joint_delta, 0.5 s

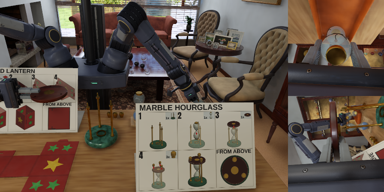R joints 24 57 8 88 54 82 -54, 494 -90 229, -9 100 0, -1 0 -100, 12. L joints 3 58 -69 111 -43 -13 -81, 320 615 102, 4 62 -79, -100 7 0, 55. Torso joints 580. Base. Camera 1221 333 615, -89 0 -46, -2 100 3

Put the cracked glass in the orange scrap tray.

R500499501501501501500488 L500512505504535494477497 T499 B500500500
